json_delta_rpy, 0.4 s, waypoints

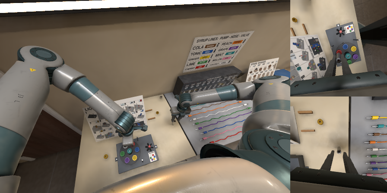R 404 -359 95, 0 0 -100, -18 -98 0, 38. L 327 8 182, 1 0 -100, -99 15 -1, 19. Base. Camera 130 -25 812, 62 -18 -76, -28 -96 0

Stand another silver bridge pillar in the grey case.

{"right": {"position": {"x": -0.1, "y": -0.2, "z": -0.1}}, "left": {"position": {"x": -114.6, "y": -43.2, "z": 10.4}, "rotation": {"roll": -0.2, "pitch": 0.3, "yaw": -11.8}, "grip": 0.07}, "base": {"forward": 0.2, "left": 0.0, "turn_left": 0.0}}
